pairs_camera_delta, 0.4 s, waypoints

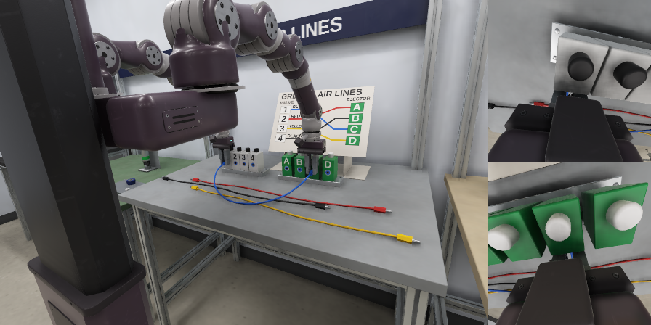R 261 31 952, 9 95 29, 84 9 -54, 16. L -90 -2 1180, 9 96 28, 84 8 -54, 16. Base. Camera 1200, -8 -96 -28

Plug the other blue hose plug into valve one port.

R: position x=+0 y=+0 z=+1 grip=+19 | L: position x=+1 y=+0 z=+1 grip=+19 | base forward=-1 left=+0 turn_left=+0.0
